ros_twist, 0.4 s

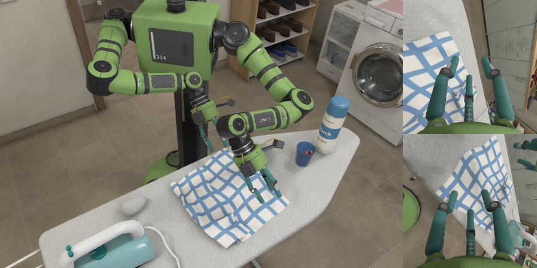R 336 221 949, 45 55 -71, 44 55 71, 52. L 510 399 967, 31 59 -74, 34 66 67, 50. Camera 1092 338 1757, -69 -17 -71, -23 97 0

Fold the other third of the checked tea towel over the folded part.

right_twist: {linear: {x: 0.000, y: 0.007, z: -0.028}, angular: {x: -0.01, y: 0.01, z: 0.00}}
right_gripper: {position: 0.052}
left_twist: {linear: {x: -0.021, y: 0.058, z: -0.083}, angular: {x: 0.06, y: -0.02, z: 0.06}}
left_gripper: {position: 0.053}
